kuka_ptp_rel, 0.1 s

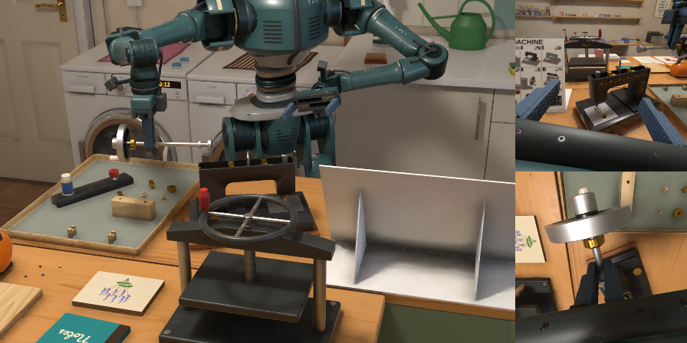R joints 83 64 -70 69 -99 101 -64, 502 -502 249, 1 -2 -100, -92 38 -2, 9. L joints 66 27 -105 126 -33 -63 -96, 415 -73 229, 76 -64 -6, -64 -74 -21, 110. Torso joints 496. Base. Camera 2088 -742 888, -87 27 -42, 31 95 -3

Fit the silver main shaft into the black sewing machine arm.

R: PTP_REL {A1 0.12, A2 -0.93, A3 0.17, A4 0.89, A5 0.29, A6 0.49, A7 0.81}
R: GRIP(0.5)
